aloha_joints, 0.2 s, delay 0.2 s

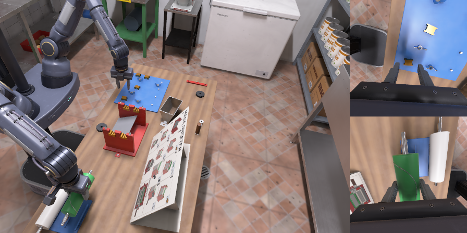R joints 18 39 -4 70 -18 64 -106, 540 -419 109, 0 0 -100, -100 -5 0, 51. L joints 3 29 6 111 -33 46 -52, 428 210 83, 0 0 -100, 98 20 0, 44. Torso joints 505. Base. Camera 908 -680 933, -13 67 -73, 96 27 8
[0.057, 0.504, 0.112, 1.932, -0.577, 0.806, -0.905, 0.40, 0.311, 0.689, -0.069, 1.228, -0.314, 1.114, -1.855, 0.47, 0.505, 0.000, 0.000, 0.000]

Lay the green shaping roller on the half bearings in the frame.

[0.057, 0.504, 0.112, 1.933, -0.577, 0.805, -0.905, 0.40, 0.206, 0.650, -0.061, 1.235, -0.324, 1.182, -1.758, 0.38, 0.505, 0.000, 0.000, 0.000]
